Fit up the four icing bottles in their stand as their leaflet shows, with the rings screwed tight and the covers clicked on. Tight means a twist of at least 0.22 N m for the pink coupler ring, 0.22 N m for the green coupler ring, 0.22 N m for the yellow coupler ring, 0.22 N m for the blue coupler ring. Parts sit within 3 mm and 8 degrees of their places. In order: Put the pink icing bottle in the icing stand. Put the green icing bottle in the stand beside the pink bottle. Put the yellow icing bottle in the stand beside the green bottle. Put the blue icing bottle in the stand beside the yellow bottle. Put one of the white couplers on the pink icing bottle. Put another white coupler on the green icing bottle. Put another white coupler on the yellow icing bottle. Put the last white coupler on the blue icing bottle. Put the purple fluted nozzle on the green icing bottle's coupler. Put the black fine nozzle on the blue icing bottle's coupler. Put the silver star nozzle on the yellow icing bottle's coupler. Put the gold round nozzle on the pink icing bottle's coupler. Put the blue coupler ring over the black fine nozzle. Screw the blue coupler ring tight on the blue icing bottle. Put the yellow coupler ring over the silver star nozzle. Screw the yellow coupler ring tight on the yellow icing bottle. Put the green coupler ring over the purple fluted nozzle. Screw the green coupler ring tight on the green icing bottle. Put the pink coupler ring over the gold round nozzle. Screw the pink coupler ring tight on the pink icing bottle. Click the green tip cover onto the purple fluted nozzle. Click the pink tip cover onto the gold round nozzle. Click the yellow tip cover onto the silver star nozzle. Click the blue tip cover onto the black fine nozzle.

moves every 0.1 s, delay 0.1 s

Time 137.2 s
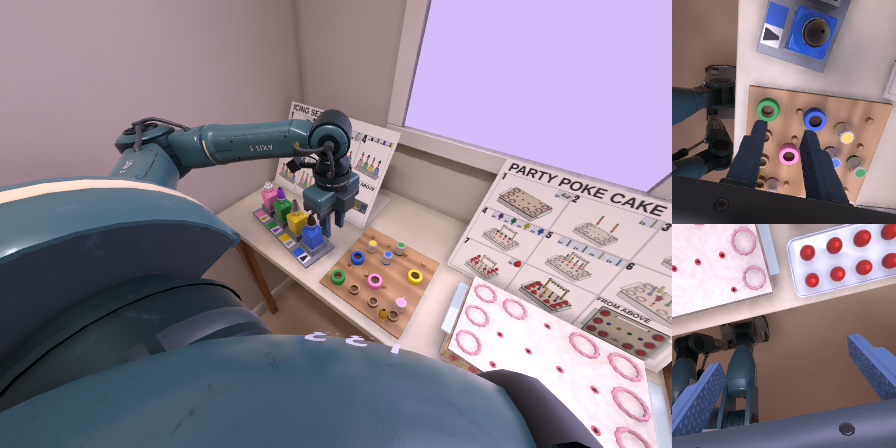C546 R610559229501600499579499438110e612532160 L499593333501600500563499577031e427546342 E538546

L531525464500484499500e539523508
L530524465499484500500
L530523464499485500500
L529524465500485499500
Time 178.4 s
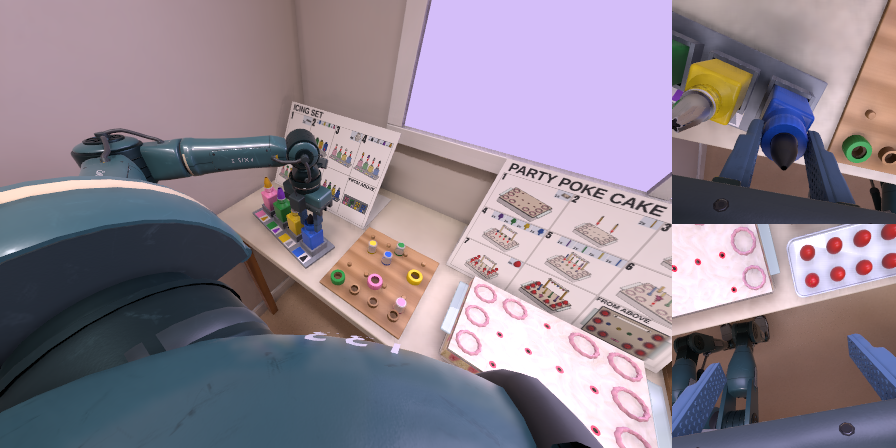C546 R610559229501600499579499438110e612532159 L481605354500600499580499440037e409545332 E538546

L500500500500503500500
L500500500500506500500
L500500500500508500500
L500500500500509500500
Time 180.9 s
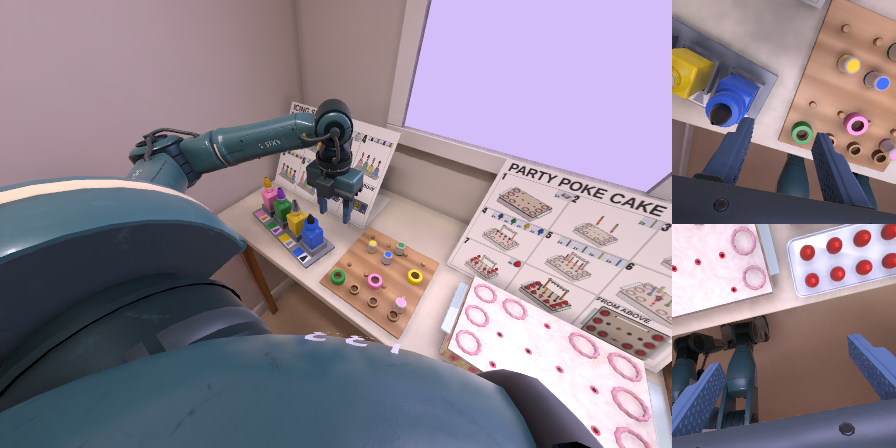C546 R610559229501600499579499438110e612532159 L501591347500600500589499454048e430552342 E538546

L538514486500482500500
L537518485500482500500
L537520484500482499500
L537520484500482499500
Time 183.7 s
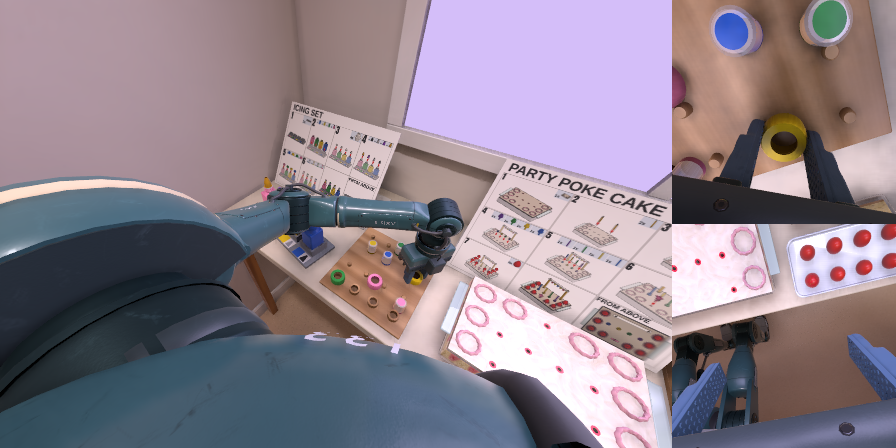C546 R610559229501600499579499438110e612532159 L549626328501600499595499531037e474573336 E538546

L492474505500487500500
L483470508500475500500
L476475511500465500500
L472481514500458500500e474495507
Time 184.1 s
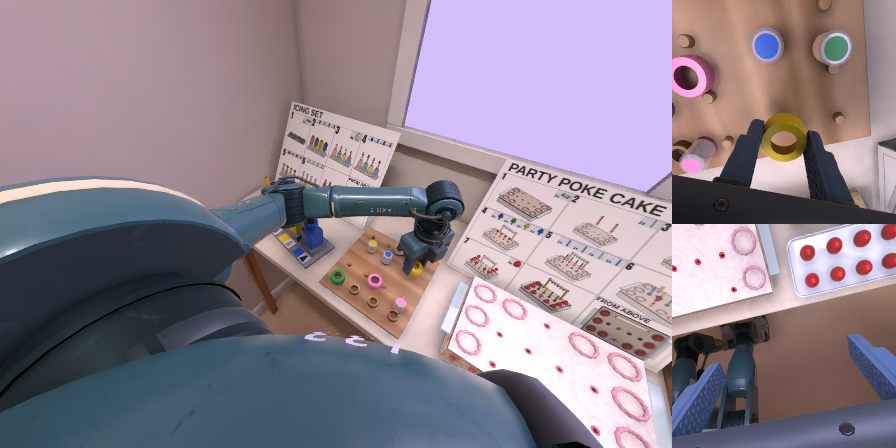C546 R610559229501600499579499438110e612532159 L544615331502600500583499555037e468570339 E538546

L470485515500455501500e471492508
L468485515500454501500e469485510
L469485515500454500500e469486507
L469485516500455500500e470491503
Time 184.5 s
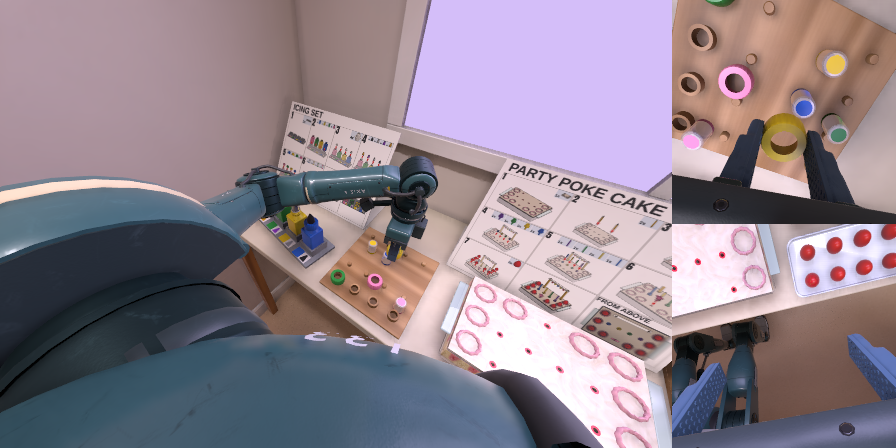C546 R610559229501600499579499438110e612532159 L530607337501600501529499596037e454565342 E538546

L469486516499455500500e470486503
L470486515499455500500e470484503
L471485515500455500500
L470485515500454501500
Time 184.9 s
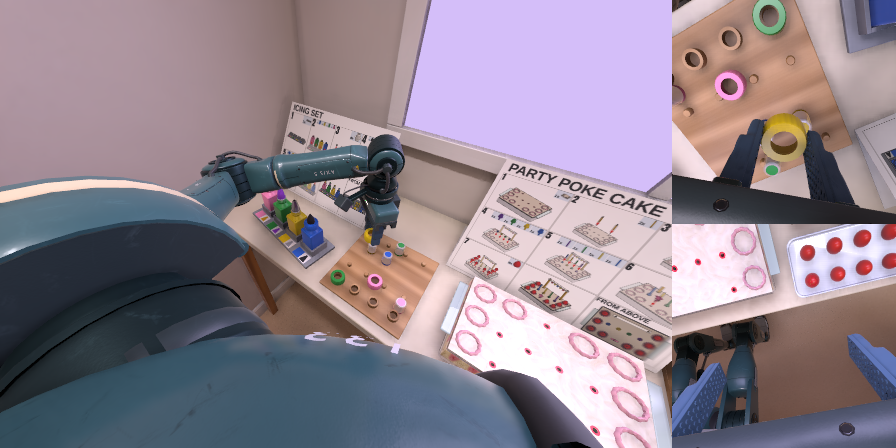C546 R610559229501600499579499438110e612532159 L516601344501600501461499592037e441559343 E538546

L470485516500454501500
L469486516500455501500
L470486515500455500500
L470487515500455500500
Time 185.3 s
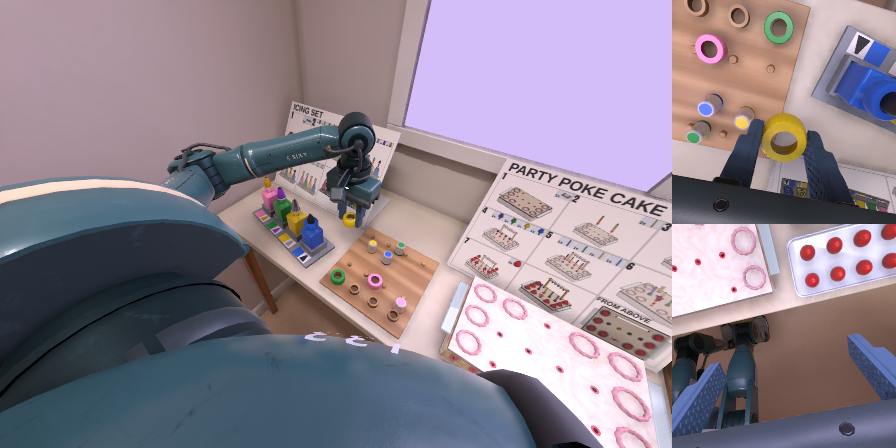C546 R610559229501600499579499438110e612532159 L503594351500600501411499545037e429555341 E538546

L470489515500454500500
L470492515500454500500
L469494515500455500500
L469495515500455501500
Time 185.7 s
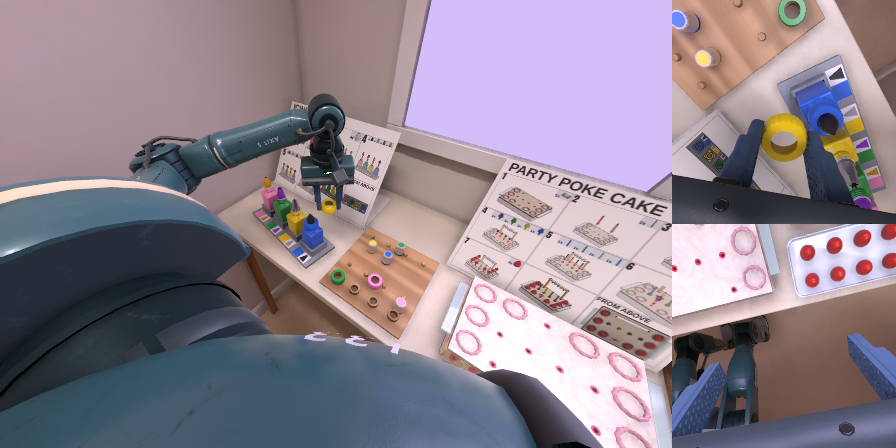C546 R610559229501600499579499438110e612532160 L489590358499600501403500476037e418550336 E538546

L470497515500455501500
L470499515500455500500
L470500515500456500500
L473503513500460500500
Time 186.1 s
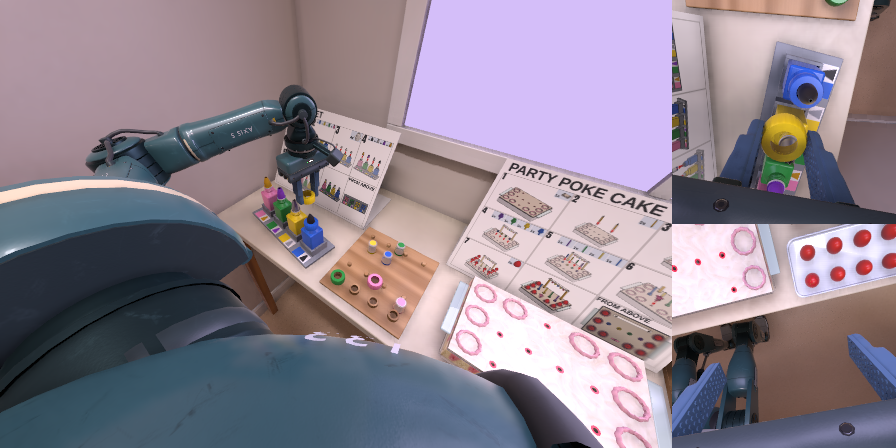C546 R610559229501600499579499438110e612532159 L476589364499600500440499420037e408545331 E538546

L483509509500474500500
L493514505500488500500
L498515502
L499512500
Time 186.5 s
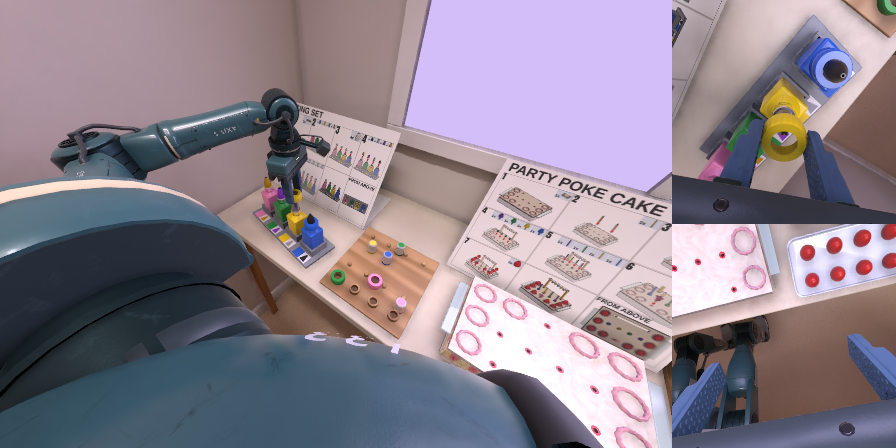C546 R610559229501600499579499438110e612532160 L470593368499600499471499404037e406544329 E538546

L500507499
hold
L500500500500500500500
L500500500
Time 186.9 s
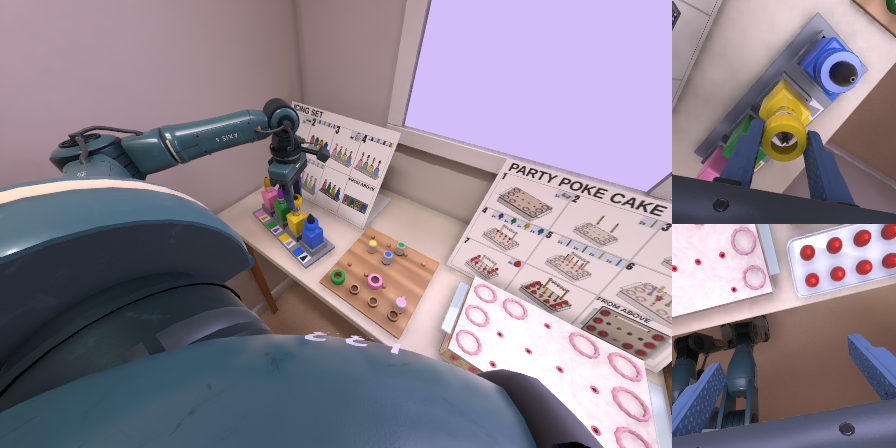C546 R610559229501600499579499438110e612532160 L470596368499600500471499404037e405544329 E538546

hold
L500502500
L500504500
L499505499
L500505499
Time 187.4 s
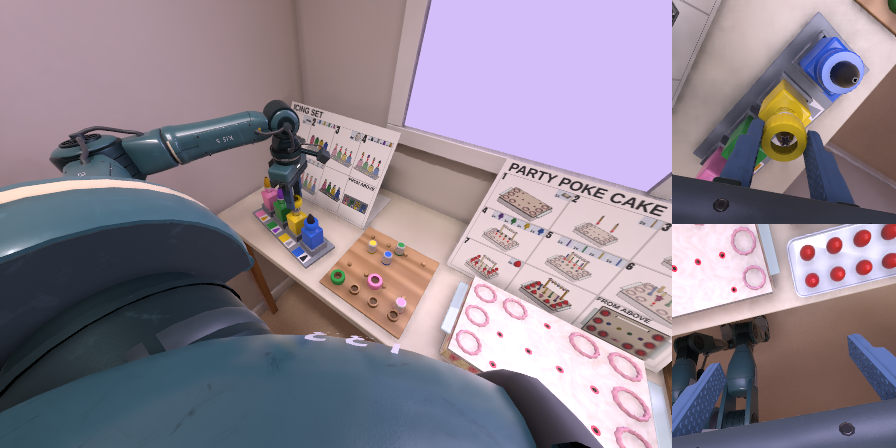C546 R610559229501600499579499438110e612532160 L469597368499600499471499404037e405544329 E538546

L500505500
L500506500500498500500
L500505500500492500500
L500504500500486500500
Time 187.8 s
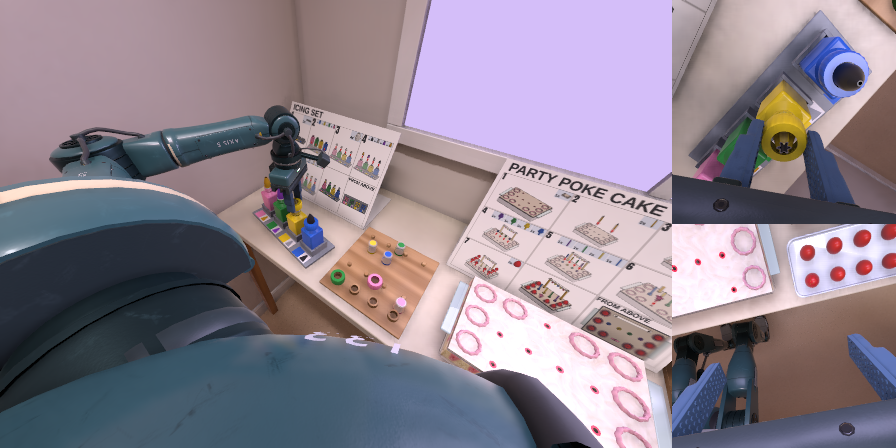C546 R610559229501600499579499438110e612532160 L469600368499600499476499403037e405545329 E538546

L500504500500482500500
L500505501500482500500
L500505501500482500500
L500505500500483500500
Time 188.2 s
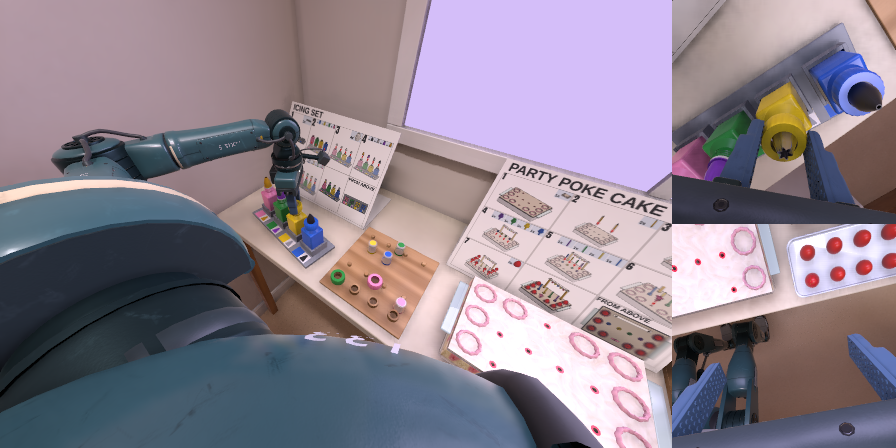C546 R610559229501600499579499438110e612532160 L469602368499600499503499400037e405545329 E538546

L500504499500490500500
L500500500500502500500
hold
hold
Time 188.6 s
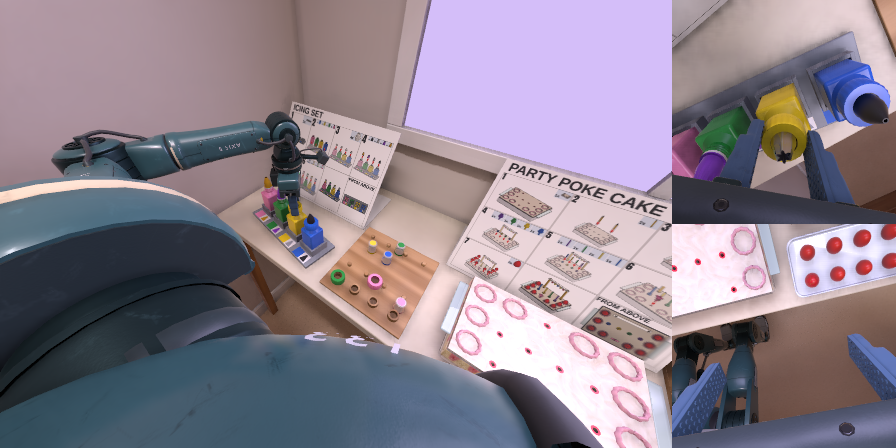C546 R610559229501600499579499438110e612532159 L469602368499600499508499400037e405545329 E538546

hold
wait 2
L500500500500503500505
L500501500500518500500
L500502500500536500500
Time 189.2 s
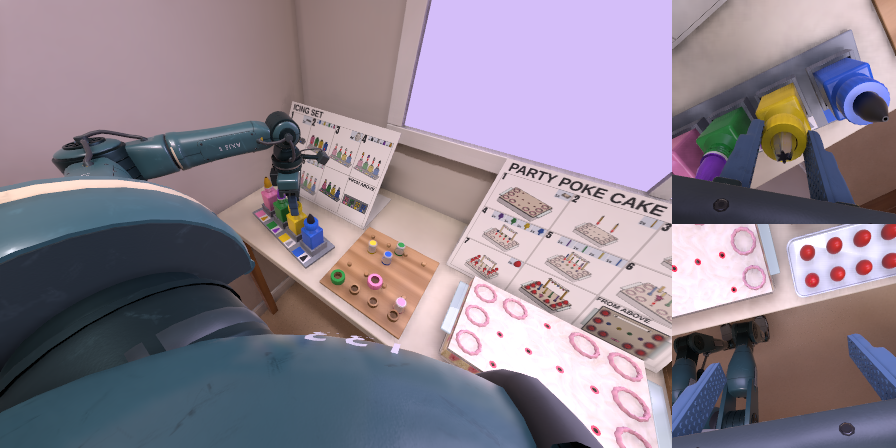C546 R610559229501600499579499438110e612532160 L469602368499600499502499400037e405545329 E538546

L500502500500545500500
L500503500500546500500
L500502500500546500500
L500502501500546500500
